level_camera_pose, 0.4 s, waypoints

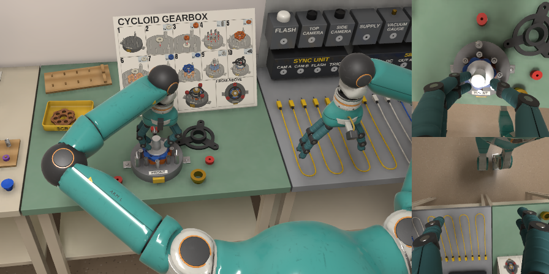R 334 875 817, 0 100 0, -99 0 -13, 126, tips 0 -75 146, 12 74 147, -12 74 147. L -92 991 927, -9 99 8, 99 9 7, 33, tips 0 26 146, 12 -25 147, -12 -23 147. Base. Camera 1081, 3 72 69, 100 -4 0
R583719454500600500401500487126t500500500i500500500m500500500 L477748482491599508599509507033t500500500i500500500m500500500 B500500500

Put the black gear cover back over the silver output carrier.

L477741482500600501600500506040t500504500i500496500m500496500
